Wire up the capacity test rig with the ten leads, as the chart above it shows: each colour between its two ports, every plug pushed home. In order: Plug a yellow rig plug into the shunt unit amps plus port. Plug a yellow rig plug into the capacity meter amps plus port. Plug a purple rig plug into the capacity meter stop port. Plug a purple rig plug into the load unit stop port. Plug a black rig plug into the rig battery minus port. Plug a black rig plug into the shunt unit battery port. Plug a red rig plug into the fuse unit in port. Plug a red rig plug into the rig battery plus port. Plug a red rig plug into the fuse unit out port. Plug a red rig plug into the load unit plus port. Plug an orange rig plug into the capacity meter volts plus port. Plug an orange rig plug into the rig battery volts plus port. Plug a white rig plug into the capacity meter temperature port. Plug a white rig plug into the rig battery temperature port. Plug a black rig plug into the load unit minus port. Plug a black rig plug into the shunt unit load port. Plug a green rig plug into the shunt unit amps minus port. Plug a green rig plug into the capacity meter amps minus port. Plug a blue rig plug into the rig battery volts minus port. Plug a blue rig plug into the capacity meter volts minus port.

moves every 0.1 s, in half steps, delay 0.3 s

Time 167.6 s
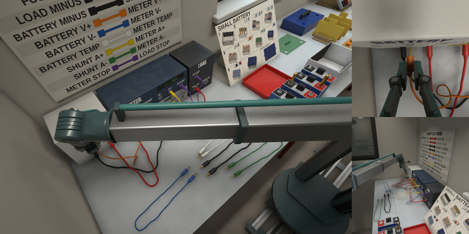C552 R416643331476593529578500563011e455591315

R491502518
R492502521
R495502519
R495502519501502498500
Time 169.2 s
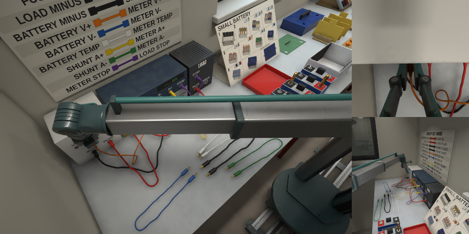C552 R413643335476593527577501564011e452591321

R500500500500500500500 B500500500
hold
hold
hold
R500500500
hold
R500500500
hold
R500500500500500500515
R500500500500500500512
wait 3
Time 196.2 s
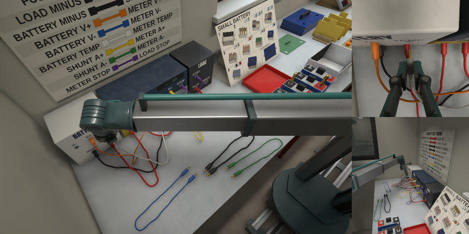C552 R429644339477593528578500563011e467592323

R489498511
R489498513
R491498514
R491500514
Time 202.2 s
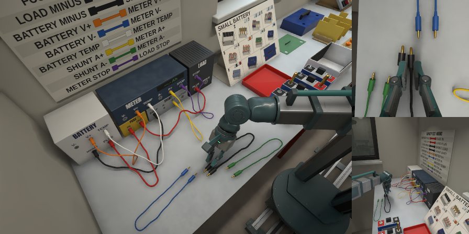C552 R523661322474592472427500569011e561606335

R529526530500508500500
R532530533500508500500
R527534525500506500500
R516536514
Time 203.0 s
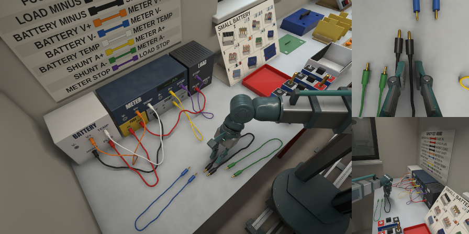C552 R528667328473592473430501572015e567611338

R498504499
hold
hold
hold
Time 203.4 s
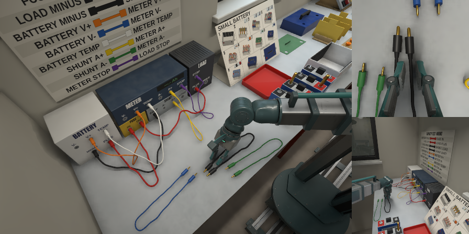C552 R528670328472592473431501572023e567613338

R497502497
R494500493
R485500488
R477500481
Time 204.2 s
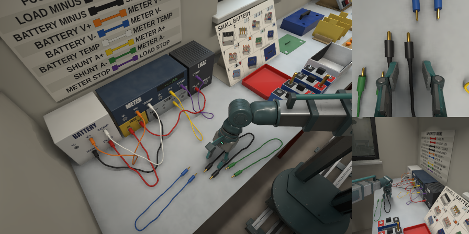C552 R526670326472592473431500573042e565613337

R490504488
R494504493
hold
hold
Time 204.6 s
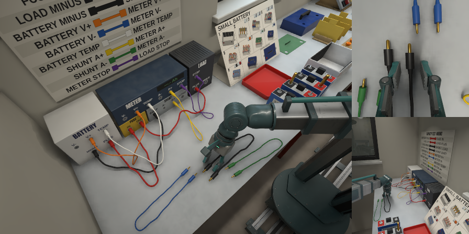C552 R522670323473592473431500572034e561613334

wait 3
R497504497
R497504497500500500490
R497504497500500500490
R497504497498500499490
hold
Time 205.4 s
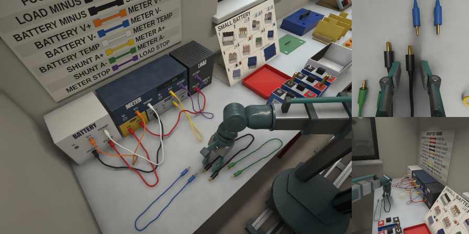C552 R522670322473592473431500572034e561613334

R499504497498500499490
R501506498500500500476
hold
hold
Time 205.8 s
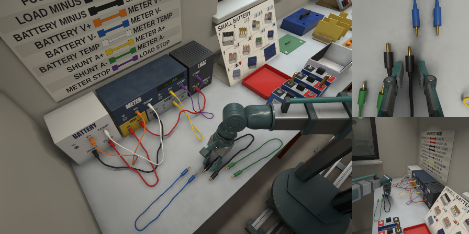C552 R522670322473592473431500572024e560613334

hold
hold
R501502498
R501490498
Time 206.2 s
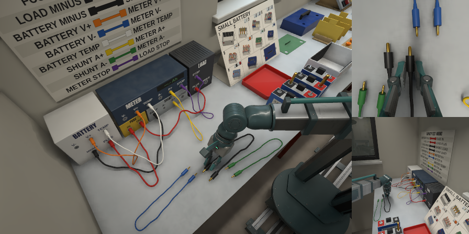C552 R522670322472592474431500572014e561613334

R501476498
R500454500
R500438500
R500436500
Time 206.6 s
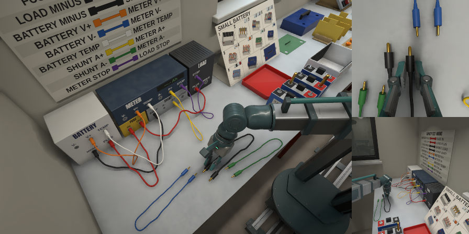C552 R522669322473592473431500572014e561613334

R500442500
R500460500
hold
hold
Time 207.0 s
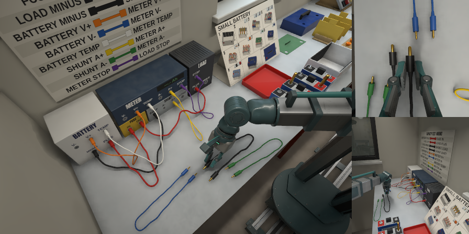C552 R522661322473592473431500572014e561607334

hold
hold
hold
R499472502500512500500
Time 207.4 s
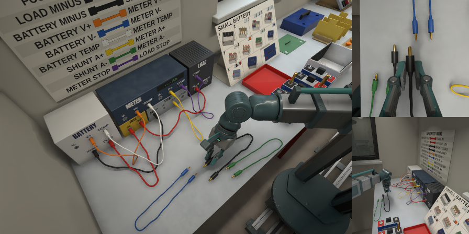C552 R522657322473592473431500572014e561603334

R500442504500524500500
R503410514500538500500
R507392526500548500500
R507386550500552500500
R508390576500556500500
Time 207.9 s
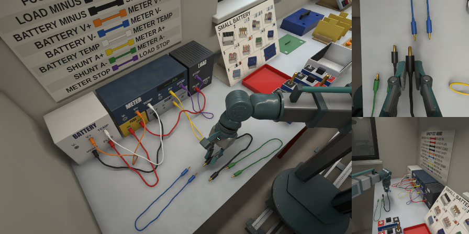C552 R521654322472592474434500575014e561600333

R511408602500556500500
R517428621500556500500
R523450632500556500500
R530466637500556500500
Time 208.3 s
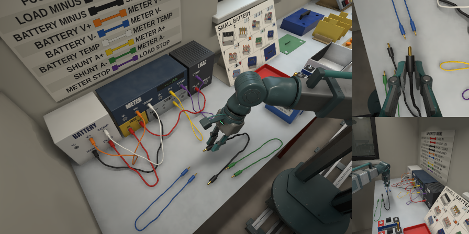C552 R522637328466592483455500589014e565587334

R530482643500556500500
R530492650503556499500
R530500654503556499500
R530500654503556499500
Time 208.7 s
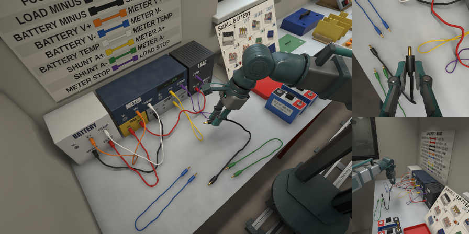C552 R525628346462592493483501599014e570579345

R532500655501556498500
R529498656500556500500
R529500656500556500500
R528506654502556501500
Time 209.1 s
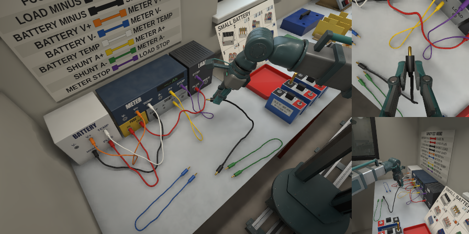C552 R530627369462593504512501599014e573578358

R526516646503556499500
R526530638503556499500
R523550622501554498500
R517572604500552500500
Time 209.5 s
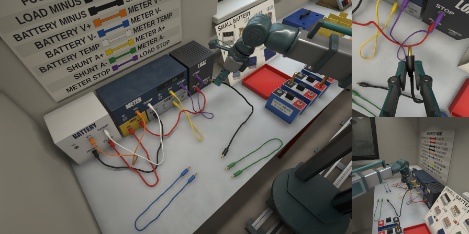C552 R534627392465593514540501591014e575578374

R506598577500548500500
R492620550503540499500
R487630529503528499500
R488628515
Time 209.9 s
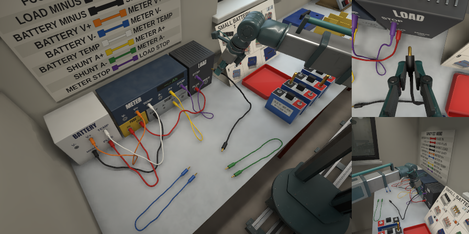C552 R538633412471593524565501576014e575583386

R493610508
R494586504
R497556503
hold
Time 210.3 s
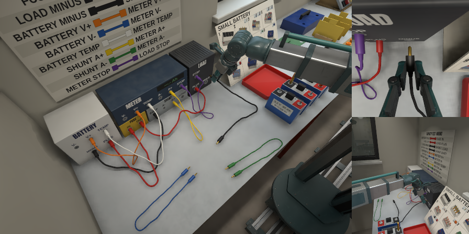C552 R536652419476593530577500563014e570598389

hold
hold
hold
hold
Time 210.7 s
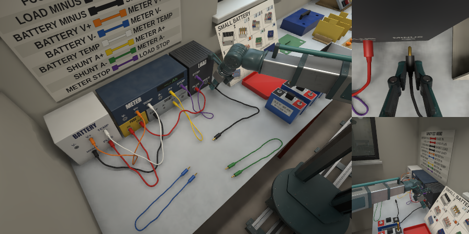C552 R535663420476592530578500563014e570608390

R495498502
R492496505
R489496507
R488496508
R489496511
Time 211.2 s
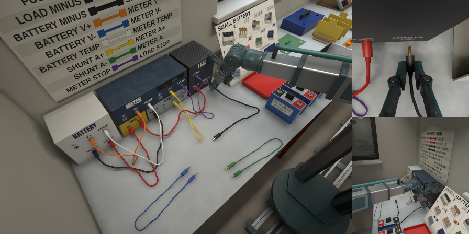C552 R535663420476592530578500563014e570608390

R489498513
R489498513
R489500513
R489500513
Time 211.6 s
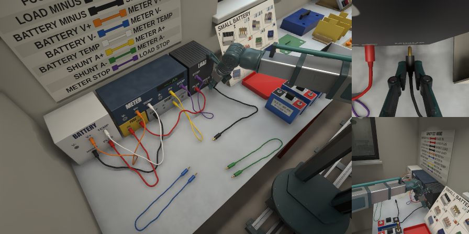C552 R534662421476593530578500563014e568608391

R486500514499500502500
R486500514
R486500516
R486500516
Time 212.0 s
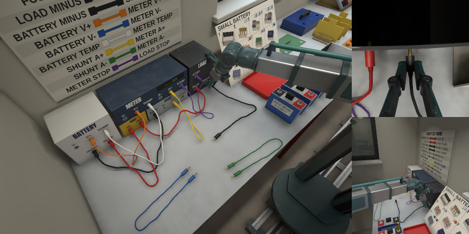C552 R532662423477593529578500563014e566608393

R485500518
R482500521
R482500521
R482498519
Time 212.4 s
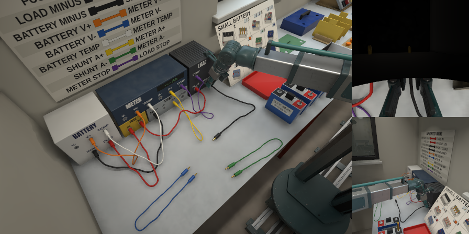C552 R531662424477593528578500562014e565607395

R482500521
R499502502500500500500
R497502501503500503500
hold
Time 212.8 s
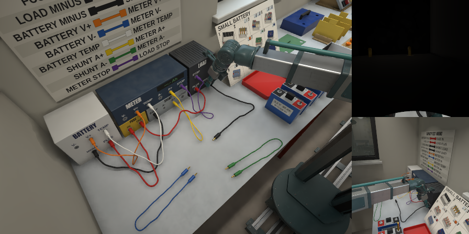C552 R531662425478594527578500563014e564607397

hold
hold
R499500504
R500500500500500500500
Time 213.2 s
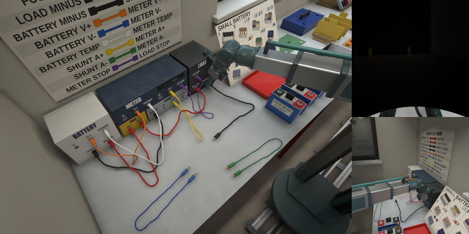C552 R531662425477593528578501563014e564607396

hold
hold
hold
R500500500500500500514
R500500500500500500512
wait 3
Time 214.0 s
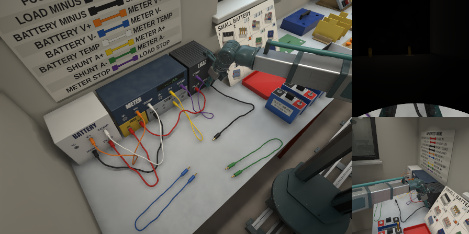C552 R531662425477593528578501563015e564607396

R504482495502500501500
R509456486
R515432471502490501500
R520420458502476501480
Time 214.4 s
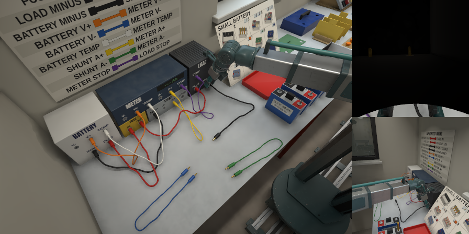C552 R531662425477593528578501563026e564607396

R518416447502460501500
R516416440500446500500
R509420431500438500500
R502432422499432502500
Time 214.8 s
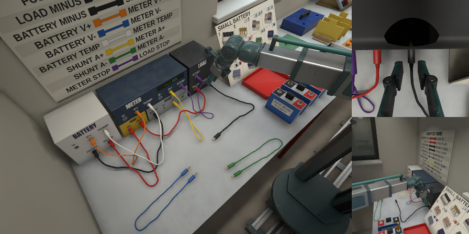C552 R532654422475593528575500566026e567601393

R494448412499430502500
R489466404499430502500
R486484399500432500500
R486500394500432500500
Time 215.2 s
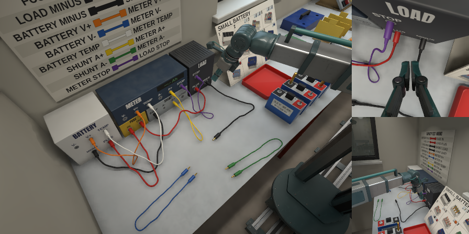C552 R535642412468593520553500585002e573590388

R490514394500434500500
R496524392498434499500
R500532391497434501500
R505538389497434501500
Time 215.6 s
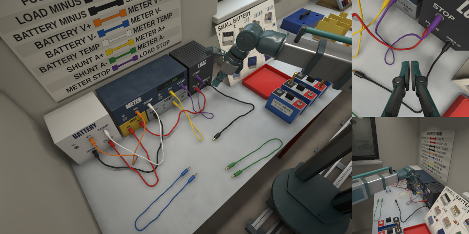C552 R533638397463593507519500598002e575587381

R506542387499434502500
R505546389500432500500
R504550393500430500500
R505558401500430500500
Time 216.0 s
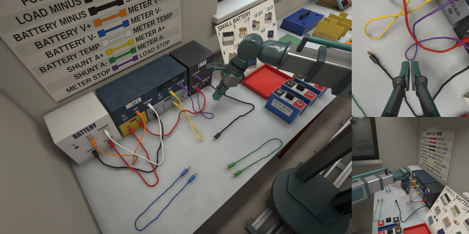C552 R533642381463593494485500599002e575591373

R504558416498434499500
R504556433498442499500
R502542454498456499500
R501526475
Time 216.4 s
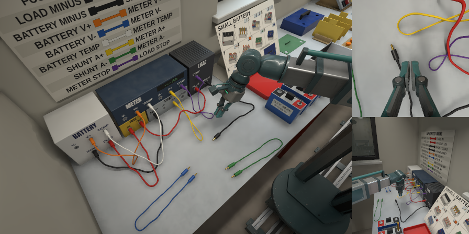C552 R533650364467593481451500587002e574597365

hold
hold
hold
hold
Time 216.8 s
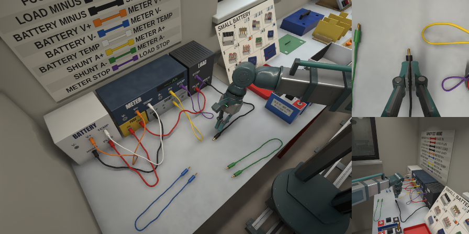C552 R534657356473592473430501571002e571603362

R501516503500500500523
R503530503502502501500
R502544505
R502548505
R501546503500502500500
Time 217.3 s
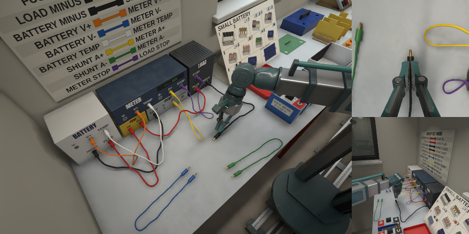C552 R534658356474592472428501570003e571604362

R499542502
R498534499
R498524499
R501516498
